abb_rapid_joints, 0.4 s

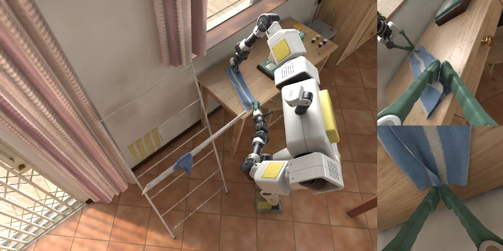R joints -17 122 -16 100 -26 -17 12, 415 -783 797, 14 -46 -87, 96 29 0, 2. L joints 71 -16 -115 78 17 -16 -8, 233 -417 803, 5 -98 -21, -60 14 -79, 2. Torso joints 391. Camera 554 772 2408, 8 -51 -85, -99 -10 -4
T_ROB_R: MoveAbsJ [-16.7,122.4,-16.3,99.7,-25.5,-16.6,12.1], vmax, fine, tool0;
T_ROB_R: g_MoveTo 1.5;
T_ROB_L: MoveAbsJ [70.8,-15.8,-114.9,78.5,17.3,-16.0,-8.1], vmax, fine, tool0;
T_ROB_L: g_MoveTo 1.6;
Set_torso [391.1];

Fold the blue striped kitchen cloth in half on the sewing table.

T_ROB_R: g_MoveTo 0.0;
T_ROB_L: MoveAbsJ [70.7,-15.7,-115.1,78.6,17.9,-15.8,-8.6], vmax, fine, tool0;
T_ROB_L: g_MoveTo 0.0;
